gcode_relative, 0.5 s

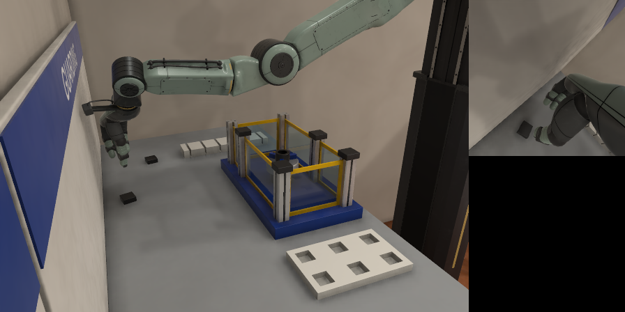R 845 -86 140, 0 -1 -100, 35 -94 1, 53, tips 20 20 149, 27 92 150, 5 92 150, -16 93 145. Base. Camera 742 873 532, -20 -89 -41, -97 23 -4

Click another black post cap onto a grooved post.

G91 G1 X0.1 Y0.0 Z-43.0
